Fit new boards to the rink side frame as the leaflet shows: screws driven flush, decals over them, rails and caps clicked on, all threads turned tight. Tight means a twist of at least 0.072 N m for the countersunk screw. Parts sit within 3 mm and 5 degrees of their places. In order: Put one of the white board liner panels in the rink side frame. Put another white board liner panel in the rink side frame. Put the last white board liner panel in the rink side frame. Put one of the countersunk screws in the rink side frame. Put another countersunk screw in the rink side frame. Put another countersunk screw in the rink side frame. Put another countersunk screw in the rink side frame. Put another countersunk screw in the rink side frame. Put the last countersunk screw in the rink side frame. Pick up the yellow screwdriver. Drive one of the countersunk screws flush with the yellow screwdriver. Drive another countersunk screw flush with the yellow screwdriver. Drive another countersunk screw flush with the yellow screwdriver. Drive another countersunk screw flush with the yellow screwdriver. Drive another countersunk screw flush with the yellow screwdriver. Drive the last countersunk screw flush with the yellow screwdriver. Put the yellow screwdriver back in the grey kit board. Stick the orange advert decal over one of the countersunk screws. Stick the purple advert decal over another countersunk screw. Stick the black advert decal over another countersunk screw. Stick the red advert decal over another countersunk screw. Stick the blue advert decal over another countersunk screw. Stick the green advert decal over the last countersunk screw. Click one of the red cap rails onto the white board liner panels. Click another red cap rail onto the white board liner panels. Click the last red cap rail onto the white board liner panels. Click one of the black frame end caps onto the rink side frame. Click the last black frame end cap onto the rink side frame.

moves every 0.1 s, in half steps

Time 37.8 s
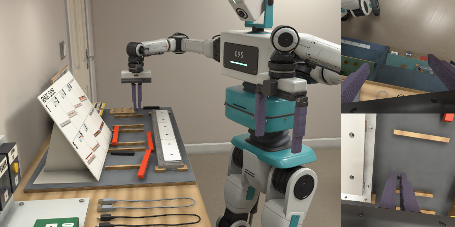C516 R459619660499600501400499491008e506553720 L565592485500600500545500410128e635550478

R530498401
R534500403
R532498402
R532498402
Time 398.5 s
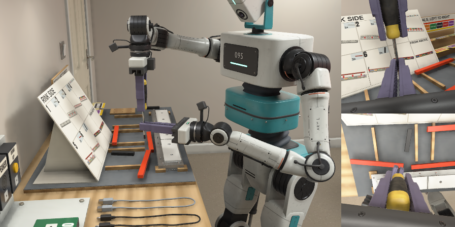C516 R473588555500600500513500599029e482538628 L471602556406500533533500594005e604623514

hold
hold
R500500500500500500525
hold
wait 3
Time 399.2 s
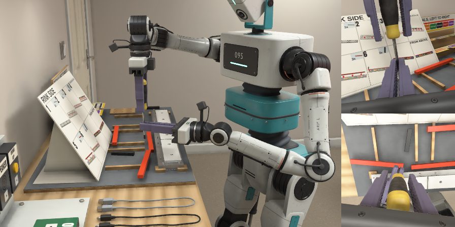C516 R473588555500600500513500599054e482538627 L471602556406500533533500594005e604623514

hold
R486500502
R461500506
R449500509497504500470
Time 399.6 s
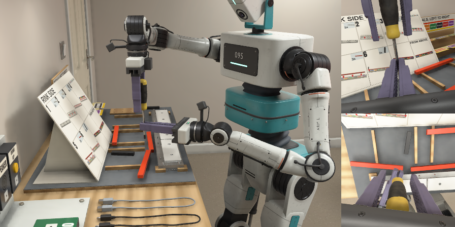C516 R471588555500600500513500599054e482538627 L471602556406500533533500594005e604623514

R453502510490510500500
R466506510480518500500
R482510511468528499500
R494510515458538494500
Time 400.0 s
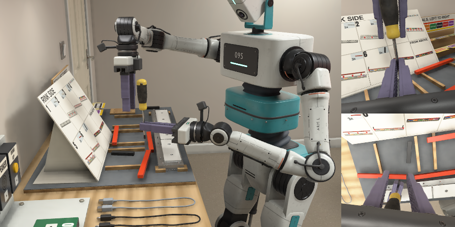C516 R461590558500599486526514596028e478541638 L471602556406500533533500594005e604623514

R497510518449544488500
R497508520446546483500
R497508520447544478500
R500506517447542474500
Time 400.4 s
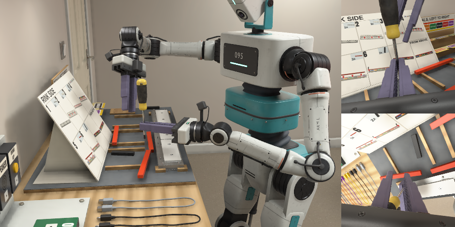C516 R461591561499589454554539574024e475553667 L471602556406500533533500594005e604623514

R504504515446540468500
R511504508444536464500
R522504497446532463500
R531502491445526460500
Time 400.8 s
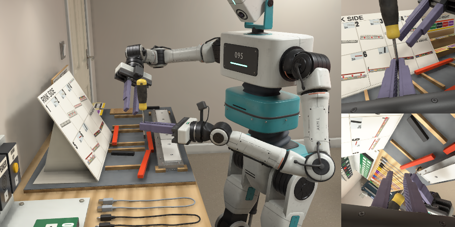C516 R463593564499559419584544531024e482566689 L471602556406500533533500594005e604623514

R535500489445522457500
R533500489446518455500
R531498491449514458500
R526500494456510463500
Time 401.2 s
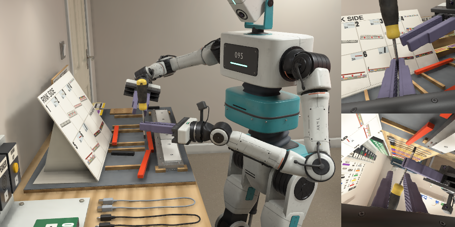C516 R470593562500528404597524507024e492579699 L471602556406500533533500594005e604623514

R522500494464506468500
R515500496472504474500
R511500498480502483500
R508500499489500492500
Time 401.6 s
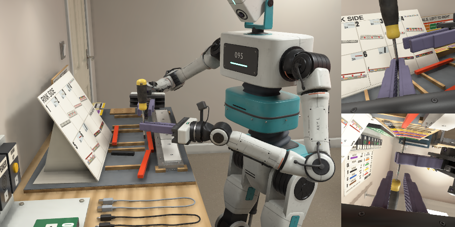C516 R474593561499502400600501499024e501594699 L471602556406500533533500594005e604623514

hold
hold
hold
R497500483
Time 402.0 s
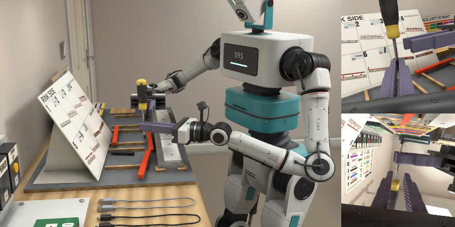C516 R475593561499500400600500499024e502596699 L471602556406500533533500594005e604623514

R495500469
R493500465498500499500
R495498469
R497500483
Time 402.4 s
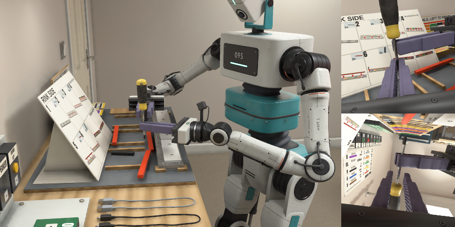C516 R474592554499500400600500499024e498597693 L471602556406500533533500594005e604623514

hold
R500500500
R500500500500500500476
R500500500
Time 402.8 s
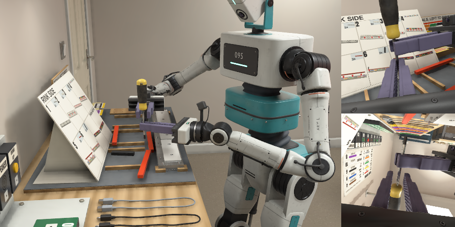C516 R474592553499500400600500499024e498597692 L471602556406500533533500594005e604623514

hold
hold
hold
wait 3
L500500500500500500519
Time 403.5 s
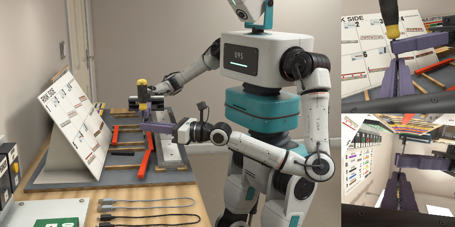C516 R474592553499500400600499499005e498597692 L471602556406500533533500594005e604623514

hold
hold
hold
hold
hold
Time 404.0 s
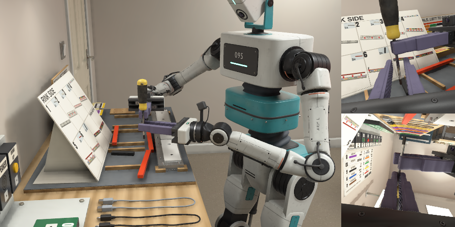C516 R474593553499500400600500499005e498597692 L471602556406500533533500594024e604623514

L514500495
L534500488
L551500478
L556500467
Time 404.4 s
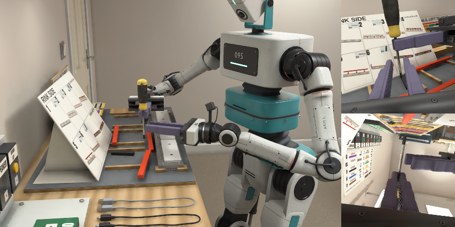C516 R474592553499500400600500499005e498597692 L479602552406500533533500594024e611621511

L554500453
L550500435
R501498506504500505500 L548500424
R503492520508500513500 L547500418
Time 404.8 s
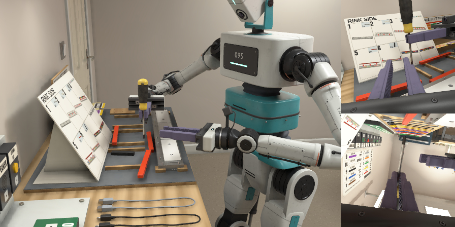C516 R474592554499501400600503499005e497596693 L490602538406500533533500594024e625607496

R507486535514500525500 L549500419
R511482550517498537500 L549500419e537376436
R511478563525494548500 L547500418e531382454
R509476576530490557500 L547500423
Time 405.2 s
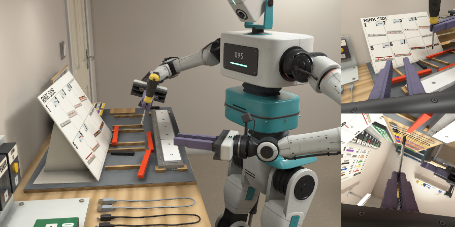C516 R476588566498517401594533504005e495580704 L501602520406500533533500594024e633580482

R493482584533488564500 L540500432
R473494587536484566500 L528502451
R457504585536478566500 L516502472
R449508587536474563500 L507502488
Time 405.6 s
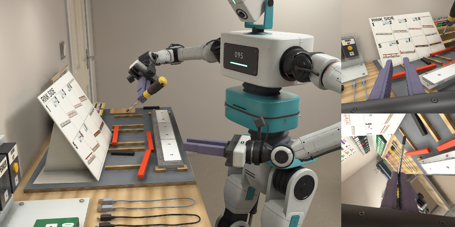C516 R469587585497541409566569529005e501565715 L507602511406500533533500594024e636567479

R445508589537470562500
R444506590537466562500
R445508589536464559500
R445508589537460554500
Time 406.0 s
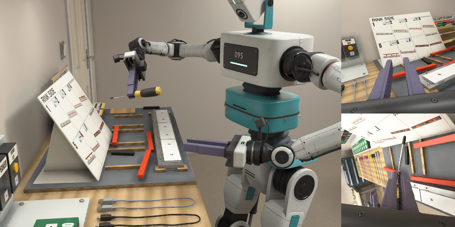C516 R457589605495563422520577561005e503561718 L507602511406500533533500594024e636566479

R444508590538456553500
R444508590538452550500
R445506591539450546500
R447506590541448542500
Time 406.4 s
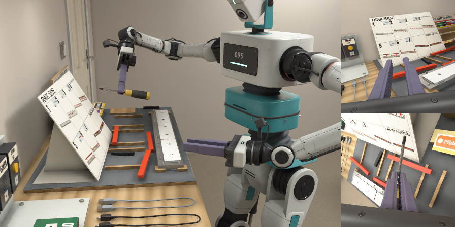C516 R445590625493580441470555578005e501560716 L507602511406500533533500594024e636566479

R447506590540444540500
R445506591540442537500
R445506591539440531500
R445506591542438528500
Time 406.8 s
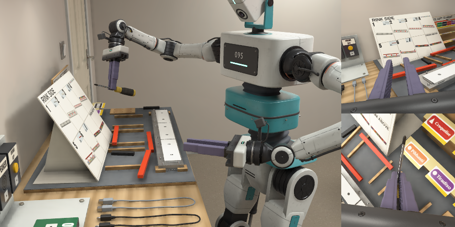C516 R433591645491593463427519566005e496560710 L507602511406500533533500594024e636566479

R443510587541438522500
R439522584539440518500
R433538575537444514500
R430556562532452511500
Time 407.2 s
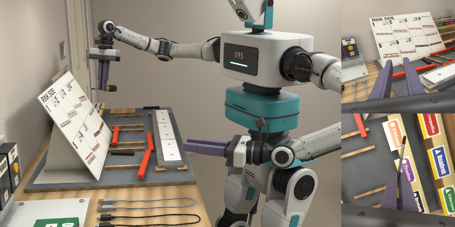C516 R419597663489598486405494531005e490559704 L507602511406500533533500594024e636566479

R429568552527458507500
R429570547524460505500
R431568544522464504500
R437564538520468503500
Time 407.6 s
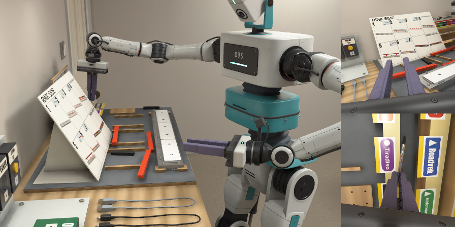C516 R404611674489599499401489503005e484560694 L507602511406500533533500594024e636566479

R452560529518474503500
R468556516512484501500
R481558509506492499500
R489558502503496500500
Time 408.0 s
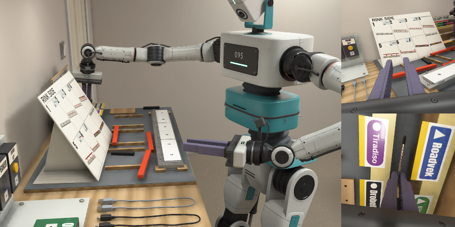C516 R398623678488599505401489492005e480562685 L507602511406500533533500594024e636566479

R493550500
R496540499
R497526500500500500514
R500512500500500500508
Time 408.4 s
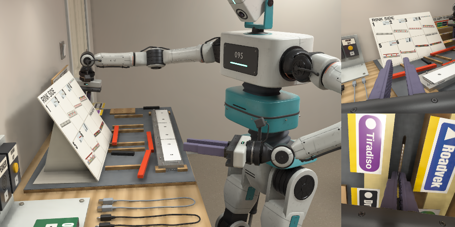C516 R397631678488599506401489492005e480565683 L507602511406500533533500594024e636566479

hold
hold
R501502498500500500500
hold
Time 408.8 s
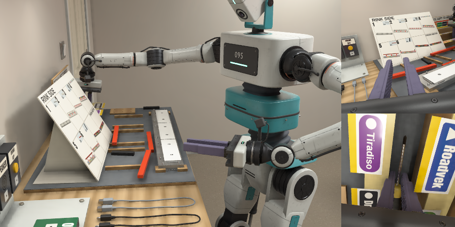C516 R397631677488599506401488492013e480565683 L507602511406500533533500594024e636566479

R501486498
R504462498
R507446498
R507450498
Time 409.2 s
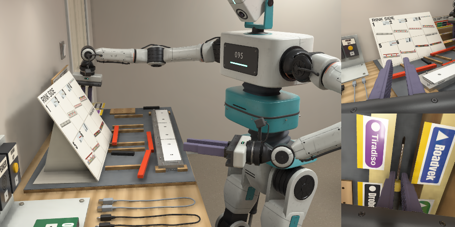C516 R398623677488599506401488492013e480563685 L507602511406500533533500594024e636566479

R504466498
R501486498
hold
hold
hold
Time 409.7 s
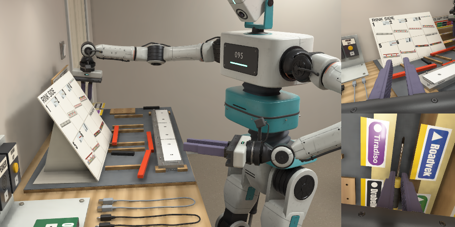C516 R398620677488599506401488492013e480561686 L507602511406500533533500594024e636566479

R510494483499500509500
R523488462497498518500
R533482448495498524500
R539480437494498525500
